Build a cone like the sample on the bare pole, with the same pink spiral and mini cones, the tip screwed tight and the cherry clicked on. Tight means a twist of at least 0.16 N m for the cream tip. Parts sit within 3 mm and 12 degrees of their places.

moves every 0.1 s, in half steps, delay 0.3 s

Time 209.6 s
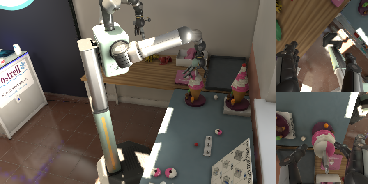C534 R589722605499600500402498518080t500449645i523596635m500547647r477602630e550618549 L491665699500600499528499404126t500576645i523426647m500426647r477426647e426590733

R517576431e506558461
R515570435i500503497
R512556445500498500500
R508534465
R501516483
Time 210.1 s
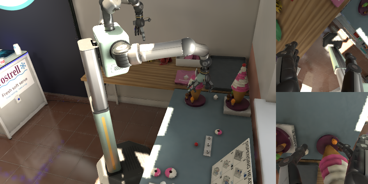C534 R594743586498600500401498517082t500449645i523599632m500549646r477602629e552631538 L492665699500600499528500404126t500576645i523426647m500426647r477426647e425591733

R499504494i500504496
hold
hold
hold
hold
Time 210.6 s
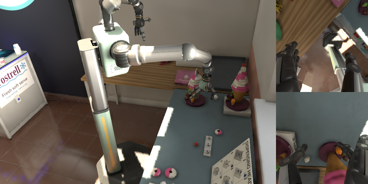C534 R595748581498600500401498516082t500449645i523600632m500549646r477602629e552634536 L492665699500600500528500404126t500576645i523426647m500426647r477426647e425591733

R497498500
hold
R499498502
hold
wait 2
B500500498
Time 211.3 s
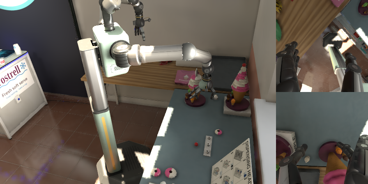C534 R595748582498600500401498516082t500449645i523600632m500549646r477602629e552634537 L492665699500600500528500404126t500576645i523426647m500426647r477426647e426590733

B500500491
B501501481
B501501471
B501501462
B501501453
B502502445
